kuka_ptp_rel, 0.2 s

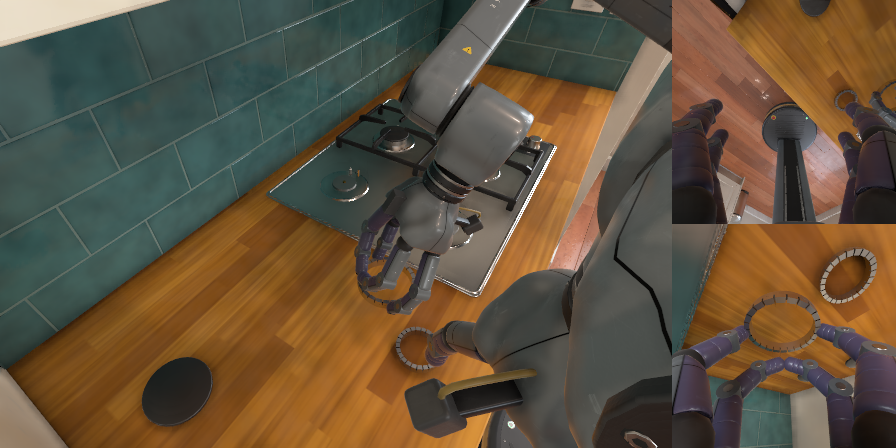R joints -48 122 45 113 -95 58 145, 623 -216 998, 43 -1 -90, 3 100 0, 83, tips 22 -52 176, 22 50 176, -22 8 168, -22 -8 168. L joints 99 35 -81 85 -83 105 -39, 602 73 1141, 0 0 -100, 0 -100 0, 151, tips 22 88 176, 22 -88 176, -22 -88 176, -22 88 176. Torso joints 630. Camera 735 133 1460, -11 -71 -69, -99 17 -2

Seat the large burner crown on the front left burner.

R: PTP_REL {A1 3.97, A2 -8.55, A3 -2.59, A4 5.29, A5 -2.83, A6 2.84, A7 -2.54}
R: GRIP(68.1)
L: PTP_REL {A1 -0.05, A2 0.09, A3 -0.01, A4 -0.01, A5 -0.01, A6 -0.04, A7 -0.10}
